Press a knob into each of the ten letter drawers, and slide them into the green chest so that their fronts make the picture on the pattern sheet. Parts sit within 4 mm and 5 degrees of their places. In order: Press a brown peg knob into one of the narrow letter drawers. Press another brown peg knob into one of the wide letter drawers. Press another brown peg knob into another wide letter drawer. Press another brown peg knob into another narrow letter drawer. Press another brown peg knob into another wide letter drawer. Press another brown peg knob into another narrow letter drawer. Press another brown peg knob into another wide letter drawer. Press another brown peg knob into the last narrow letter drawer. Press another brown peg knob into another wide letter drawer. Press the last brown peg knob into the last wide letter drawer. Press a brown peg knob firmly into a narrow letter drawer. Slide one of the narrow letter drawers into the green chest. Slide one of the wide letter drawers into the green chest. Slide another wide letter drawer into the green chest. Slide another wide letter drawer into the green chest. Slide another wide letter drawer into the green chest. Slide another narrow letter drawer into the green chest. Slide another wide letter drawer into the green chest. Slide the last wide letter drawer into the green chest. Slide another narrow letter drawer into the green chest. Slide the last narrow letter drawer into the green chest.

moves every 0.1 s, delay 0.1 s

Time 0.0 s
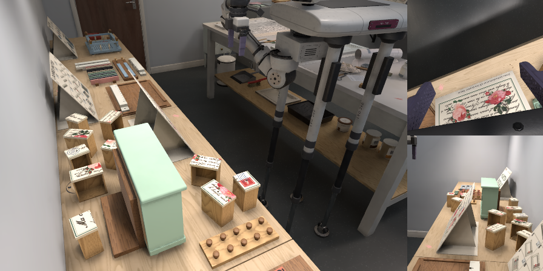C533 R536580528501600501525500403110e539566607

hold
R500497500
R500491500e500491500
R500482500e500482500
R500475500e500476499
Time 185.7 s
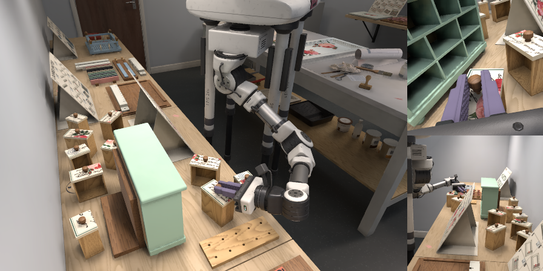C533 R512646405416519551553501585016e590647460

hold
R500501500
R500502500
R500503500
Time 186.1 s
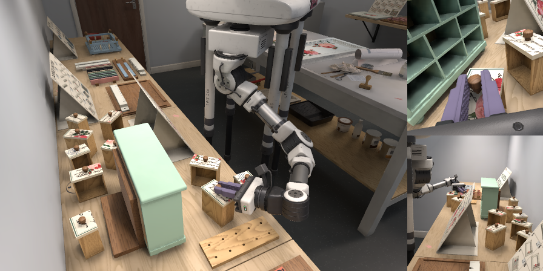C533 R512646405416519551552501585016e590647460

R500502500
R500502500
R500502500
R500503500
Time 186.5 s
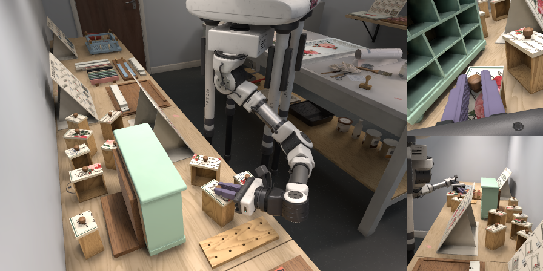C533 R512647405416519551552501585016e589647460

hold
R500502500
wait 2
R500501500
R501500500
R501499500
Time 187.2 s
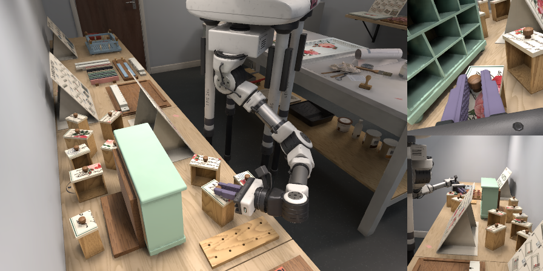C533 R512647405416519551552501585016e589648460

R501498500
R500497500
hold
R500499500
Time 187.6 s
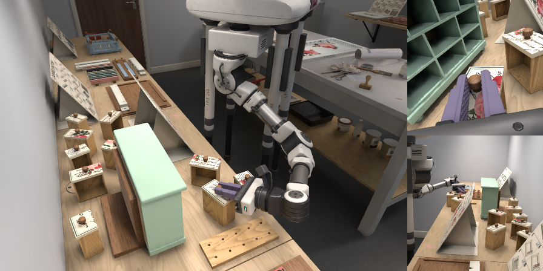C533 R512647405416520551552501585016e590647460

hold
hold
R500501500
R500503500500500500520
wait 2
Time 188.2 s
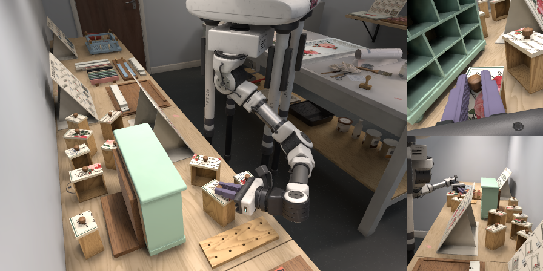C533 R512647405416519551552501585016e590647460

hold
hold
hold
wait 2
R500496499
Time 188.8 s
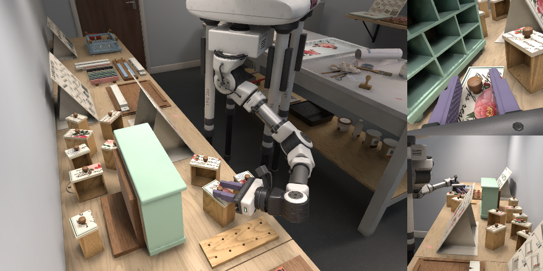C533 R512647405416519551552501585036e589647460

R500491499
R500483499499502499500
R500479500497503499500
R501483500493506499500
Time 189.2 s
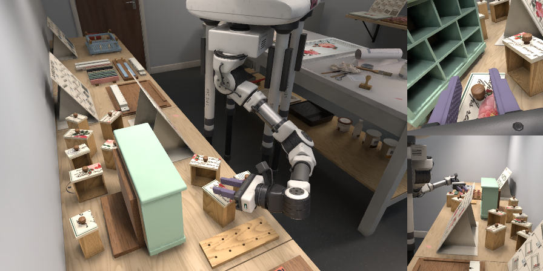C533 R512643405418521553554501584036e590646459

R503491499490509499500
R503497498488512498500e497481483
R503498498487512497500e499475483
R503498498486513497500e501470484
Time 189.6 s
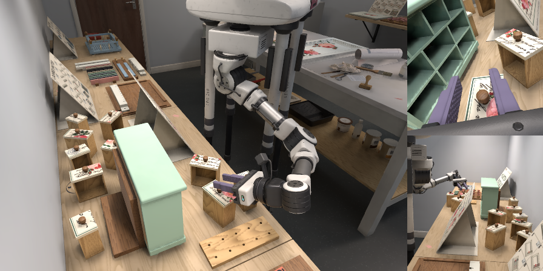C533 R513639405425530559565512575036e589639453

R504498498486513497500e502468485
R503498497486513497500e501468486
R504498496486512497500e500468488
R504498497486512497500e500467490
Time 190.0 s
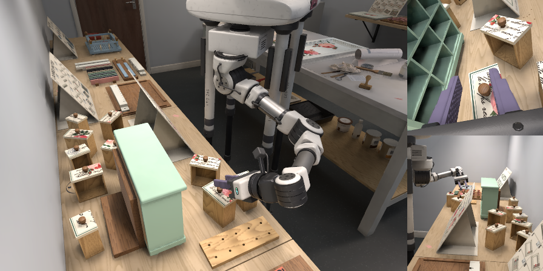C533 R515638404438546564578522559036e589627447

R504498497486513497500e500467491
R503498497486513497500e499468492
R503498496486512497500e499469494
R504497496486512497500e499468495
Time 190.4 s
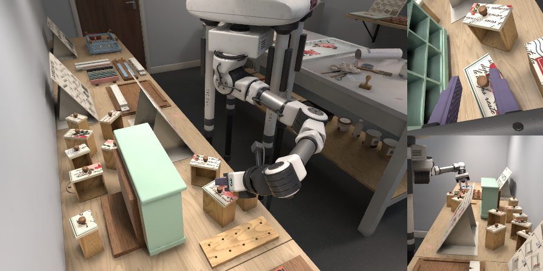C533 R516637402452561564588529539036e589614443

R504498496486513497500e498468496
R504497495487513497500e497468497
R503496494486513498500e497467499
R504499495486512497500e498471501
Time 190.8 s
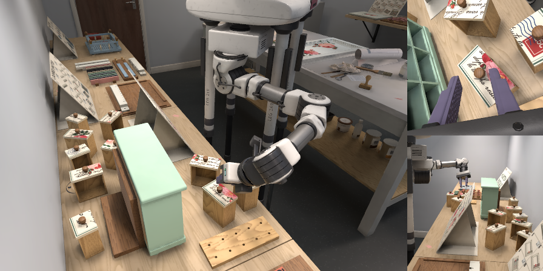C533 R518636400466574558594531516036e588600442

R503498495486512497500
R503496495486513497500
R503497494486513497500
R503497494486512497500e500487502
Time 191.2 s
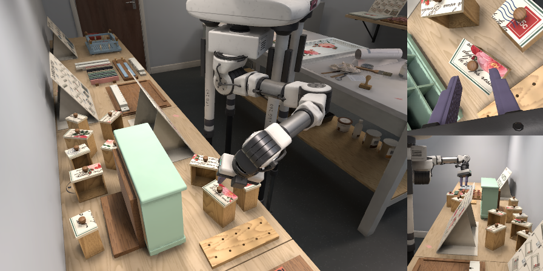C533 R519635398479586547596528492036e588591442

R502497493486512498500
R503496493486513498500
R503496493487513497500
R503496493487512497500
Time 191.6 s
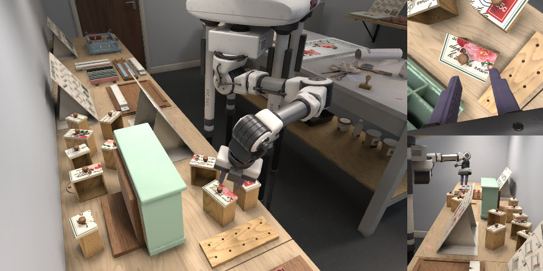C533 R520634395488594532593521470036e588587443

R502497493486512497500
R502497494487512498500
R503497495488511498500
R503497495490509498500
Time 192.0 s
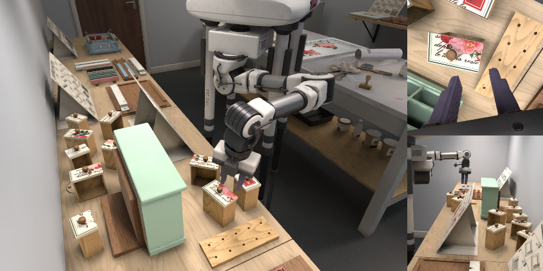C533 R521633393496599515587511452036e589584445

R502496495491508498500
R501497496493506498500
R500498498495504499500
R500499499497503500500
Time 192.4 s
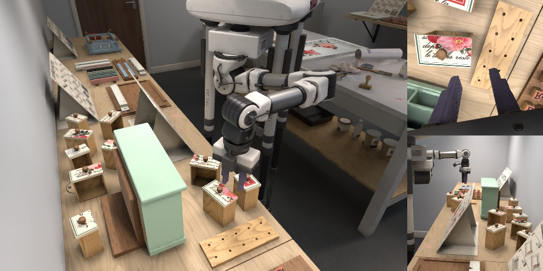C533 R522632391500600503582502442036e591582447

hold
R500500499
hold
R500500500500500499500
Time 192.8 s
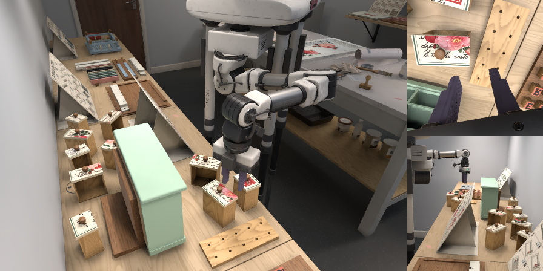C533 R522631391500600502580501441036e592582448

hold
hold
B496496505
B489488513
